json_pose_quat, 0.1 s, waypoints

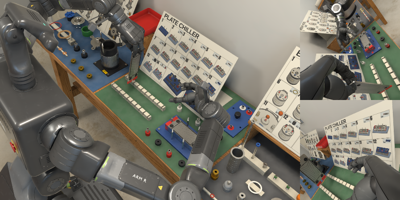R 500 -139 187, -38 82 -42, 92 35 -14, 77, tips 15 1 125, 24 92 126, 6 93 126, -10 41 66, -22 39 60. L 462 83 265, 22 7 -97, -25 97 2, 0, tips 15 -38 124, 24 -52 125, 7 -54 125, -10 -42 56, -22 -42 51. Base. Camera -105 -747 1103, 41 53 -75, 79 -61 0
{"right": {"position": [0.500, -0.139, 0.187], "rotation": [0.475, -0.510, -0.671, -0.253], "gripper": 0.077, "thumb": [0.015, 0.001, 0.125], "index": [0.024, 0.092, 0.126], "middle": [0.006, 0.093, 0.126], "ring": [-0.010, 0.041, 0.066], "little": [-0.022, 0.039, 0.060]}, "left": {"position": [0.462, 0.083, 0.265], "rotation": [0.116, -0.122, 0.985, 0.022], "gripper": 0.000, "thumb": [0.015, -0.038, 0.124], "index": [0.024, -0.052, 0.125], "middle": [0.007, -0.054, 0.125], "ring": [-0.010, -0.042, 0.056], "little": [-0.022, -0.042, 0.051]}, "base": [0.000, 0.000, 0.000]}

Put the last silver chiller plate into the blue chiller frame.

{"right": {"position": [0.502, -0.129, 0.199], "rotation": [0.523, -0.475, -0.647, -0.285], "thumb": [0.015, 0.002, 0.125], "index": [0.024, 0.093, 0.126], "little": [-0.021, 0.039, 0.060]}, "left": {"position": [0.467, 0.028, 0.281], "rotation": [0.120, -0.130, 0.984, 0.021], "thumb": [0.016, -0.049, 0.120], "index": [0.022, -0.046, 0.123], "middle": [0.006, -0.049, 0.123], "ring": [-0.010, -0.041, 0.057], "little": [-0.021, -0.042, 0.051]}, "base": [0.000, 0.001, -0.001]}
